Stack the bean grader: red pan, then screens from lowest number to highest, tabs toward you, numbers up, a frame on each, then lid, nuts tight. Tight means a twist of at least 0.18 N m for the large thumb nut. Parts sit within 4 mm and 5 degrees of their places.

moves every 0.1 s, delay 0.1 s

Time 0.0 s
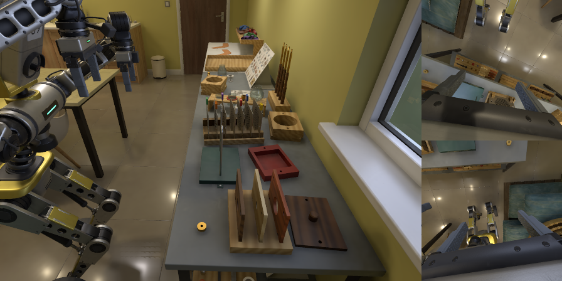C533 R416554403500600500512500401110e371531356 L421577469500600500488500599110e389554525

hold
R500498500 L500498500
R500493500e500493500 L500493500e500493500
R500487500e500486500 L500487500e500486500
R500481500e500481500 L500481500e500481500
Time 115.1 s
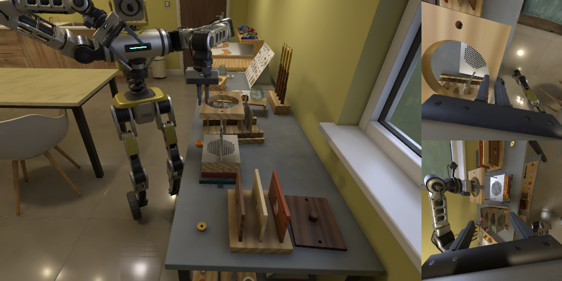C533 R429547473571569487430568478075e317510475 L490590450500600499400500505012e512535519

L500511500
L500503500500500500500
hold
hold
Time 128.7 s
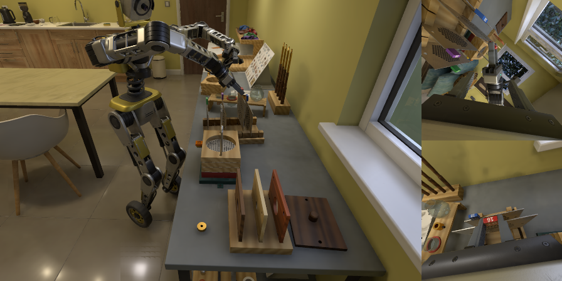C533 R537603518572570502504500400026e451533473 L525583548495531405544415470075e484554657

hold
hold
R500489500506505500500
R500478500512511500500
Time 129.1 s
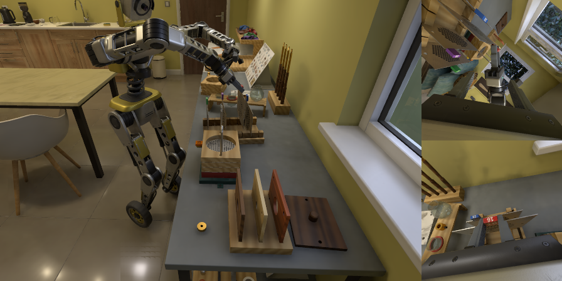C533 R537601518571570502503501400026e450531472 L525583548495531405544415470075e484554657

R500472500514514501500
R500473499513514501500
R500474498513514500500
R499475497513514500500
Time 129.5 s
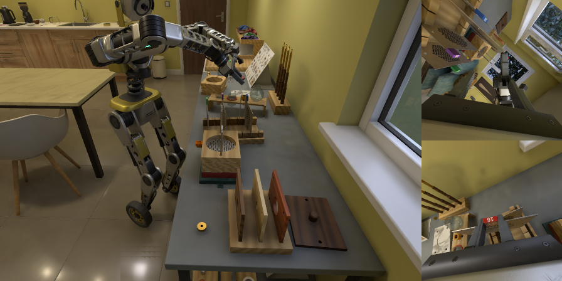C533 R537589518571570502483521404026e448528470 L525583548495531405544415470075e484554657

R497475496513513501500
R495475495514513501500
R493476491514514500500e490489491
R492479488513514500500
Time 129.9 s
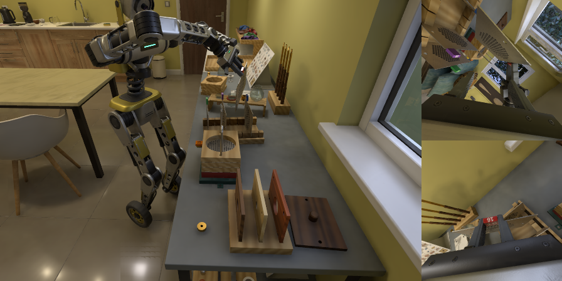C533 R536578516571570502463539416026e445525467 L525583548495531405544415470075e484554657

R490481485513513500500
R488484483513513501500
R487487481514514501500
R486491481514514500500
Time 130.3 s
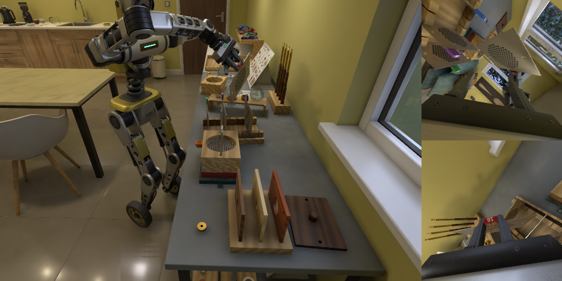C533 R531570510571570501448554434026e440522461 L525583548495531405544415470075e484554657

R485495480513513500500
R485497479513513500500
R485498478513514501500
R485500479513514501500
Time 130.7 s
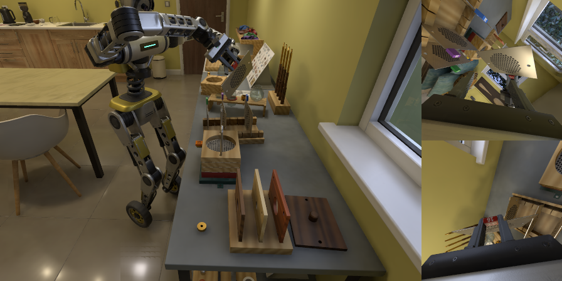C533 R524568501572570501437565459026e433522453 L525583548495531405544415470075e484554657

R485500479513513500500
R485500479514513500500e481503483
R485500478514514500500e480502484
R485500478513514500500
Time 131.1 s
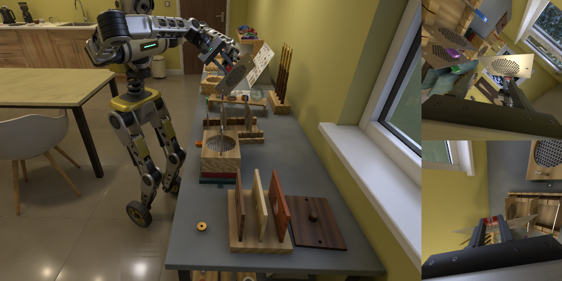C533 R518568491571570500431571487026e425523445 L525583548495531405544415470075e484554657

R485500479513513501500
R485500479513513501500
R485500479513514500500
R485499479514514500500
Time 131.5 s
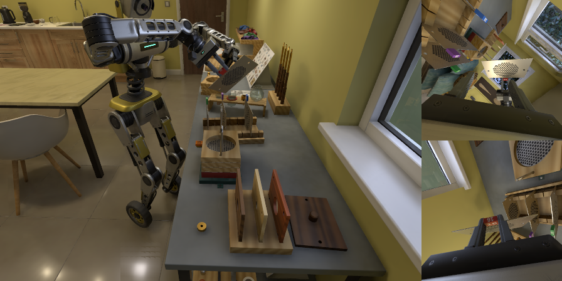C533 R511569482571570499430570515026e416526439 L525583548495531405544415470075e484554657

R484499479514513500500
R484500479513513500500
R485500479513514500500
R485500479513514500500e477504492
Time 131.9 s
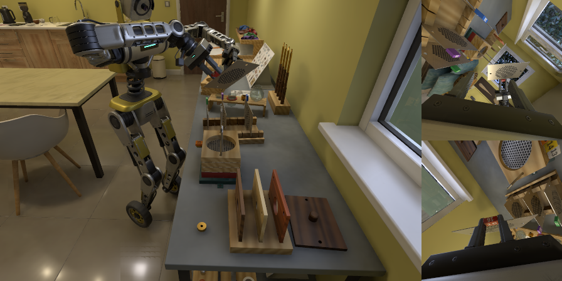C533 R504568473571570499437565543026e406529433 L525583548495531405544415470075e484554657

R485500478513514500500
R485501479514513500500
R485503479514513500500
R486505479513514500500
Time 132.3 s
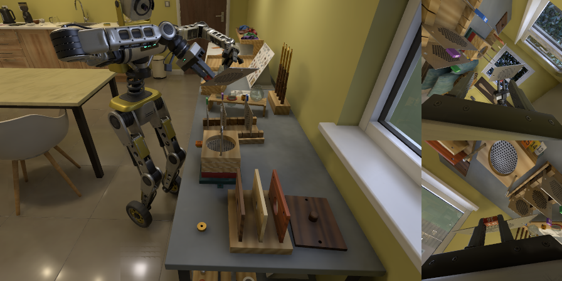C533 R497569464571571499448553567026e396532430 L525583548495531405544415470075e484554657

R486508481513514499500
R486511482513514499500
R487514483513514500500
R489517485513513500500
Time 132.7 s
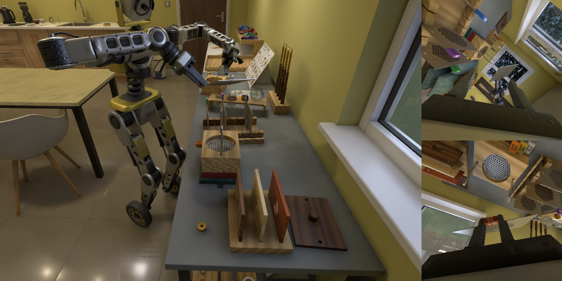C533 R491573455571570498465538585026e387537428 L525583548495531405544415470075e484554657

R492520488513513499500
R493523490514514499500
R495525492514514500500
R497525495513513500500
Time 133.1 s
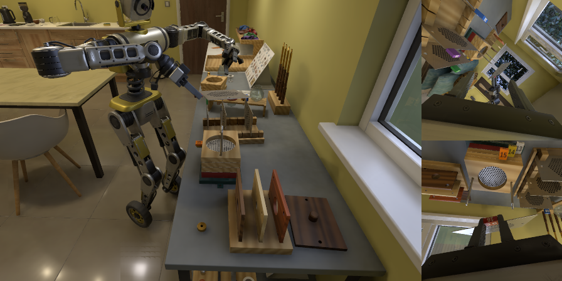C533 R487582450571570498484519597026e381543427 L525583548495531405544415470075e484554657

R498525497513513500500e497506499
R499525499512513499500
R499522500508509499500
R499520501504503500500
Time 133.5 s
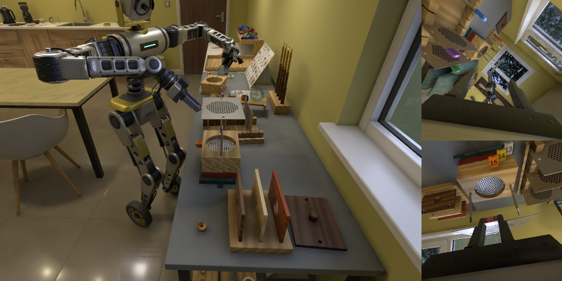C533 R487593449571571497503501600026e380547426 L525583548495531405544415470075e484554657

R500511501
R500504500
hold
hold
R500501500500501499500
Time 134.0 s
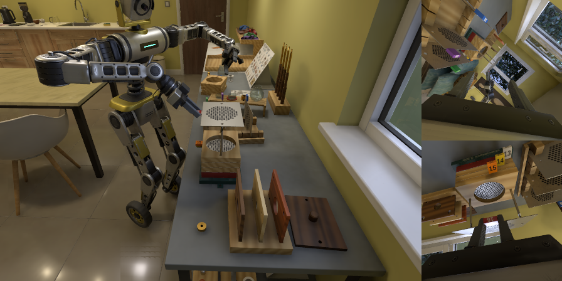C533 R487598449570571497504499600026e381549426 L525583548495531405544415470075e484554657

R500503500
R500503501
R500503500
R500504500
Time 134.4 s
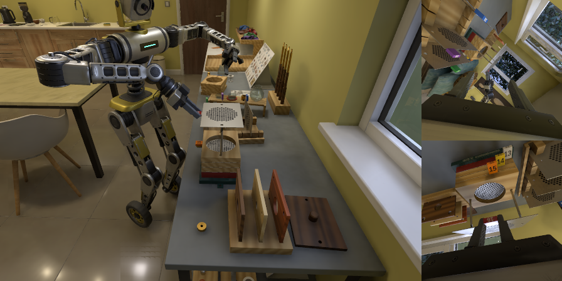C533 R487599449571571497505499600026e381550426 L525583548495531405544415470075e484554657

R500505500
R500504500
R500503500
hold
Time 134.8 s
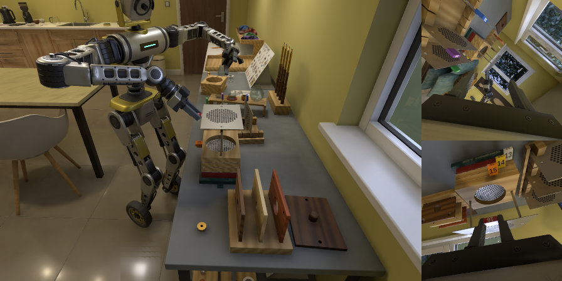C533 R487601449571570497505499600026e381550426 L525583548495531405544415470075e484554657

hold
hold
R501514500
R501529499
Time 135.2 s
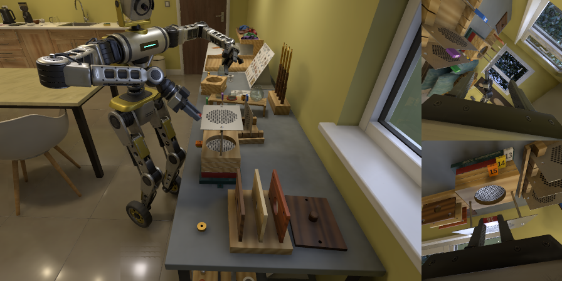C533 R487602449571570497505499600026e381551426 L525583548495531405544415470075e484554657

R500540499
R500543499e507515500
R500541499
R500535499
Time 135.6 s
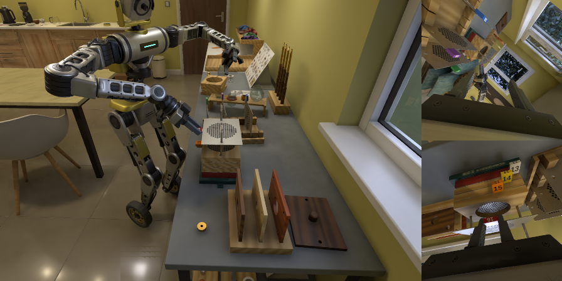C533 R487619449571570497505499600026e384557426 L525583548495531405544415470075e484554657

R500527499
R500519499
R500513499
R500509500500500500514
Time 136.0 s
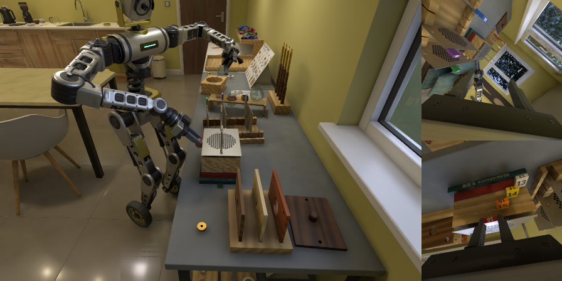C533 R487630449571570497505499600026e386563426 L525583548495531405544415470075e484554657

R500505500500501500509
hold
hold
hold
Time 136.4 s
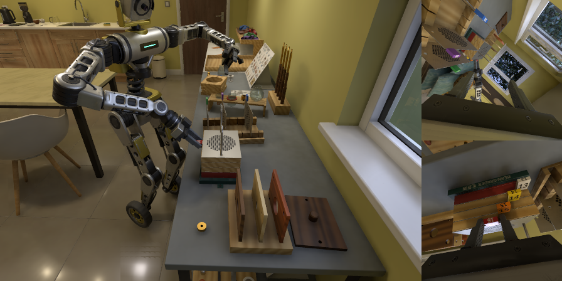C533 R487632449571570497505499600035e386564427 L525583548495531405544415470075e484554657

hold
R488489501 L497497484504500499500
R478477500501500501503 L494495468507500498500
R482470492503503506500e483475498 L492492457509500498500
R491469486505506512500 L492491454510500497500
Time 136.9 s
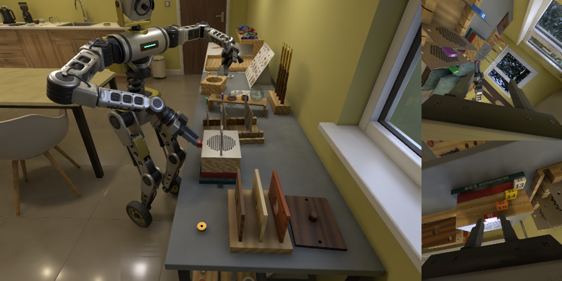C533 R482627449571571497506499600038e381562426 L523582542495536407543416465075e489554654

R495469481507507515500 L492491452510499497500
R494471477507508516500 L491491452510499497500
R494472474506508515500 L490491453510499498500
R495473474506509515500 L491491453510499498500e530480451
